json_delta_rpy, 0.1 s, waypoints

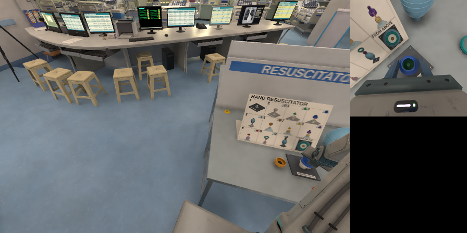R 615 -306 84, 55 -29 -79, -49 -87 -2, 52. Base. Camera -2 184 735, 65 30 -69, 42 -91 0

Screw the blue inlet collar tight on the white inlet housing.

{"arm": {"position": {"x": -2.2, "y": 2.1, "z": 6.6}, "rotation": {"roll": 0.3, "pitch": -0.2, "yaw": 0.0}}}
